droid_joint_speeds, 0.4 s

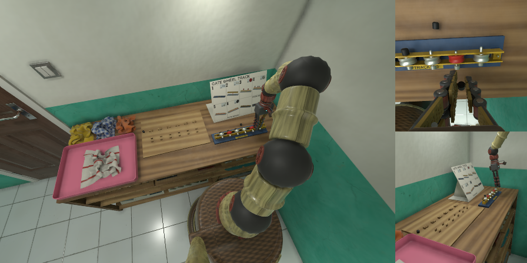R joints 35 25 34 81 -9 50 -28, 475 -349 108, -21 0 -98, 0 -100 0, 14. Torso joints 257. Base. Camera 44 170 934, 50 -13 -85, -25 -97 0

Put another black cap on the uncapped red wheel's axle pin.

[0.19, -0.25, 0.18, 0.30, 0.27, -0.55, -0.38, 0.92, 0.000, 0.000, 0.000, 0.000]
